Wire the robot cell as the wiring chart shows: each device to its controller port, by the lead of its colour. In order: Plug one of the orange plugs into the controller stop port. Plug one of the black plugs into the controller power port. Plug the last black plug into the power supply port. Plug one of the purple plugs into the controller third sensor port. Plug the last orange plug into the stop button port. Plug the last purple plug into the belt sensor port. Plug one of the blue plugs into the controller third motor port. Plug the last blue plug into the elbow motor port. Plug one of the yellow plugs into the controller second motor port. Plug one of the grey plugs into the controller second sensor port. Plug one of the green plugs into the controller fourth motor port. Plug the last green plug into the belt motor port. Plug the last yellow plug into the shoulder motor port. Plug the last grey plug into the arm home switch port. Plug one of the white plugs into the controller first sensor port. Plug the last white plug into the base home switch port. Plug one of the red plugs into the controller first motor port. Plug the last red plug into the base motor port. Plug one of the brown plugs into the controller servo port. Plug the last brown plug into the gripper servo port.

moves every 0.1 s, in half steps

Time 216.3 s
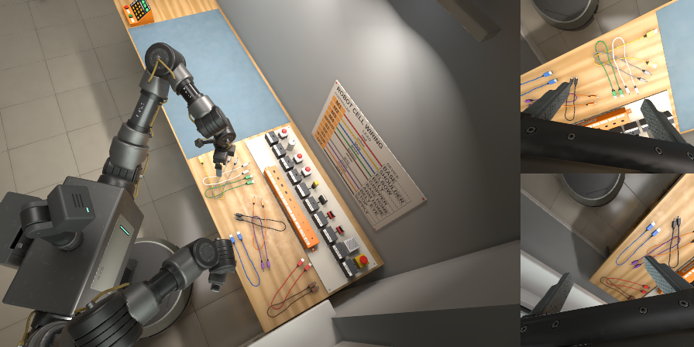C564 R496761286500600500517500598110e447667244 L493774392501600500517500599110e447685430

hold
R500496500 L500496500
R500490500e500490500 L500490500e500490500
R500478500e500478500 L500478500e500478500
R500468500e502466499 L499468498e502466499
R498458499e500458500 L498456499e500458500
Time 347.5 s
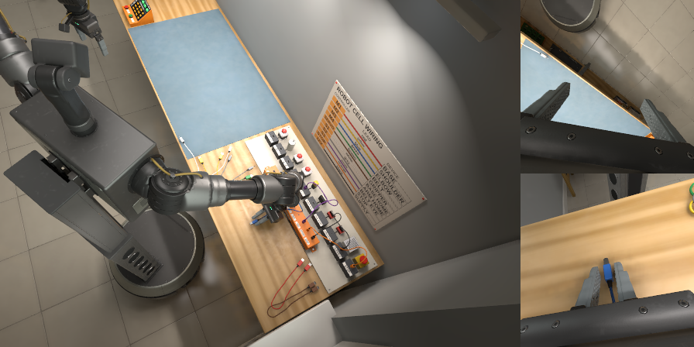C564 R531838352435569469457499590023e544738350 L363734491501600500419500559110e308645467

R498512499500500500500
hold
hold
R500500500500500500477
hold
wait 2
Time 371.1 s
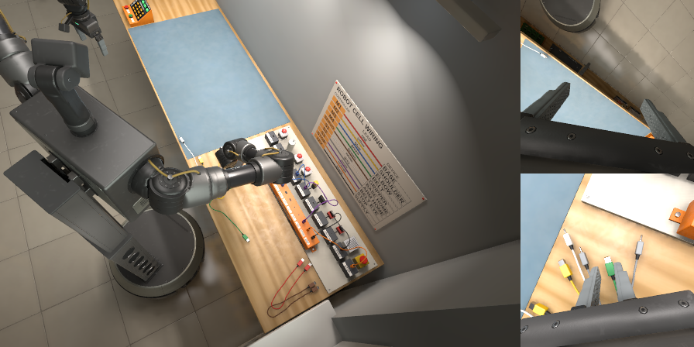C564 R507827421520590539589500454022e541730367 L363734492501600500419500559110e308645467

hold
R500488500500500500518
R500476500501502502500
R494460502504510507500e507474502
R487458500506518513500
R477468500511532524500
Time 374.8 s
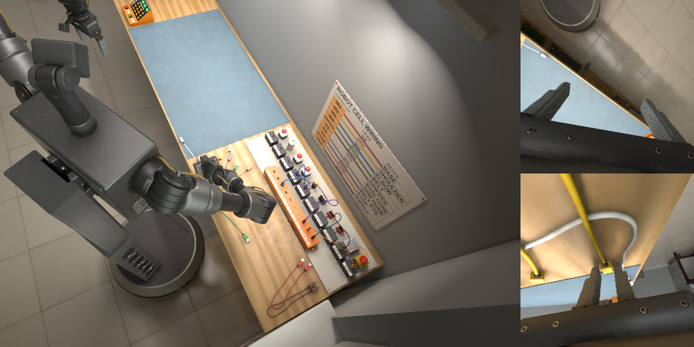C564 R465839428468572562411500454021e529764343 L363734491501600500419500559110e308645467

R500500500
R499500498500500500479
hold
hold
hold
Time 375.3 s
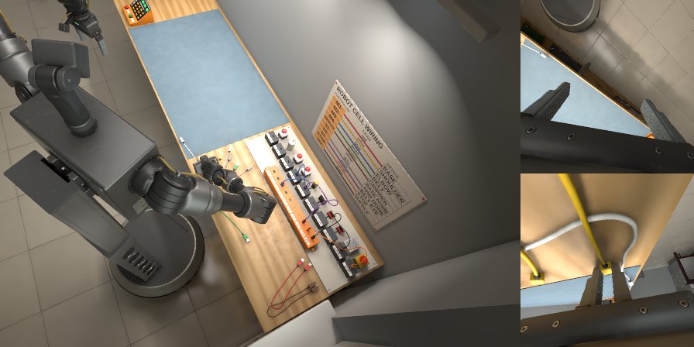C564 R465839428468572562411500454015e529765343 L363734492501600500419500559110e308646467

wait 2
L500498500
Re496494501 L500492500e501492502
R500502500e492490502 L500482500e501482502
Re488484501 L500474500e501472502
R500502500e484482503 L499468498e500466500
Re482478503 L499462498e500462500
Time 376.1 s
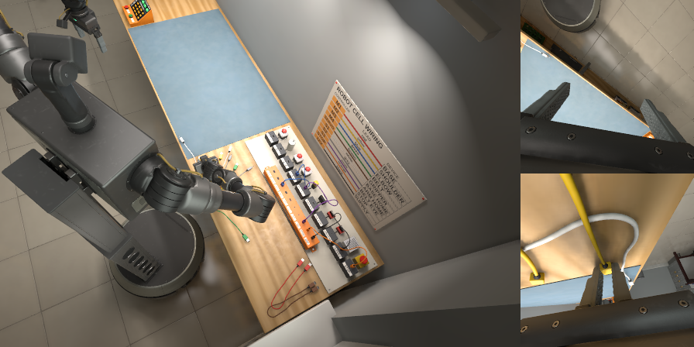C564 R465839428468572562411500454015e527762343 L363729492501600500419500559110e308641467

Re480476504 L500458500e500458500
Re480474504 L500456500e501458502
Re480476504 L500458500e501458502
Re483478505 L502462499e500462500
R500500500e485482504 L500468500e500468500
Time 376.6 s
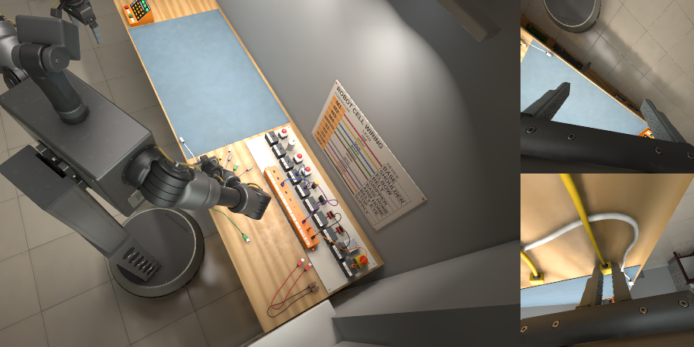C564 R465839428468571562411500454015e522756344 L363719491501600500419500559110e308631467

Re488484503 L500476500e500476500
R500498500 L500484500e500484500
hold
hold
hold
R502492499
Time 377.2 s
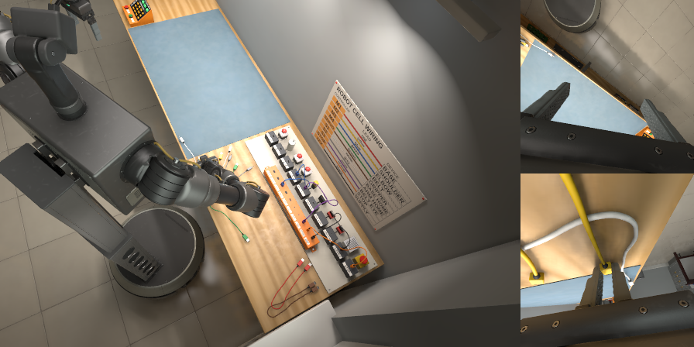C564 R465839428468572562411500454015e521754345 L363716491501600500419500559110e308628467

R501482498
R502466493
R502452487499498498500
R505436474501494496500
R508426456499490490500
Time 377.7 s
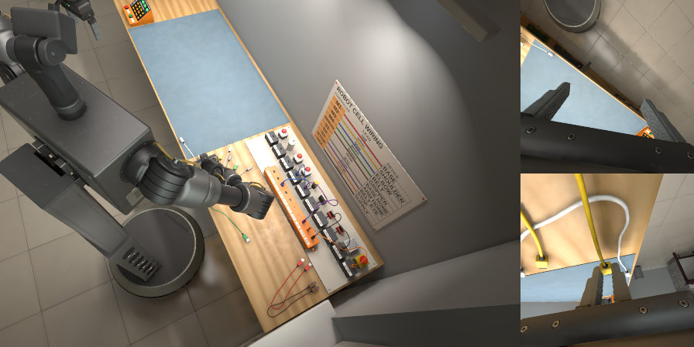C564 R465831426468572561412501453015e526750342 L363716492501600500419500559110e308628467

R511418436497482484500
R511414418495476476500e559434466
R516416404493468469500
R520424396491464463500
R531434391492460459500
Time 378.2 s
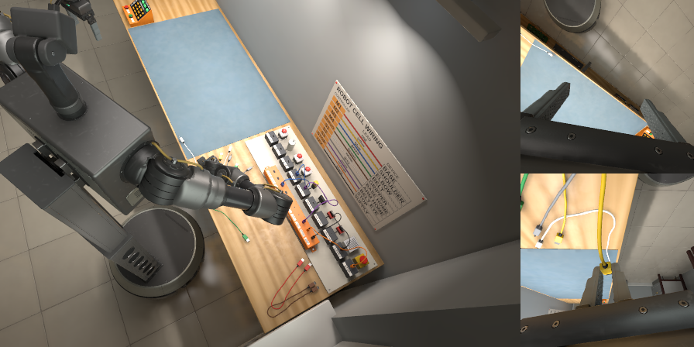C564 R469811406473581553425516436015e538735333 L363716491501600500419500559110e308628467

R542444388493460456500
R557456388493460454500
R572468389492460452500
R591480396492460450500
R602490408491460448500e514440419
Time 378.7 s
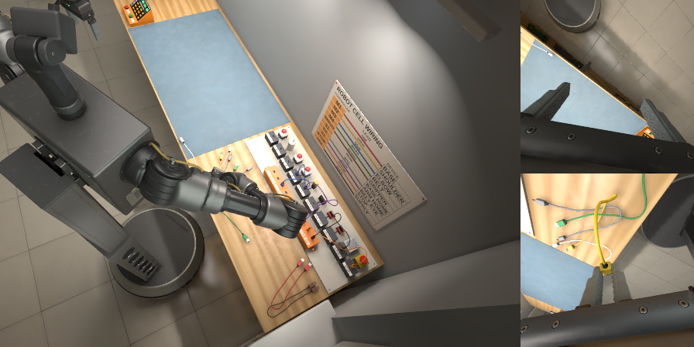C564 R483801380490590542460535415015e546721317 L363716491501600500419500559110e308628467

R616502435490460445500e509448439
R629512464489460441500e503464462
R633522505486462439500e503490503 L501500502
R630526539486462437500e504508541
R623528566485464434500
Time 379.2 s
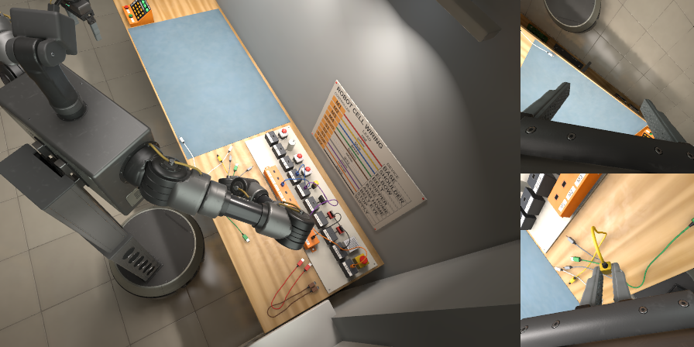C564 R512803375521591535507534406015e547714311 L363716491501600500419500559110e308628467

R616526577482466432500
R611524580482470432500
R611520580482474437500
R612518578484480446500
R609514572489486462500
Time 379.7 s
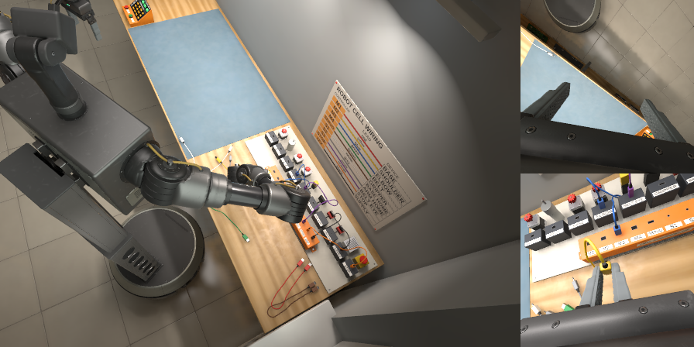C564 R539809393557576532541507409015e547718332 L363716491501600500419500559110e308628467

R601520562495490474500
R587526549
R559538531501498496500
R532544518
R512540505500500500500
